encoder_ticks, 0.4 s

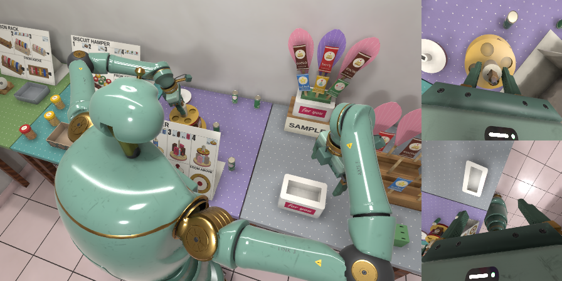R joints 143 69 -110 108 -118 134 -155, 412 -371 378, 0 0 -100, -58 -82 0, 110. L joints 118 64 -123 115 -108 68 -15, 476 288 162, 18 -18 -97, -71 -70 0, 45. Torso joints 294. Base. Camera -59 -420 1049, 42 44 -79, 66 -75 -6
3677,2834,791,3281,704,3567,286,110,3391,2774,652,3351,815,2818,1875,45,294,0,0,2048

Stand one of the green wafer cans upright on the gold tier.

3677,2834,791,3281,704,3567,286,110,3424,2782,665,3356,831,2861,1851,45,294,0,0,2048
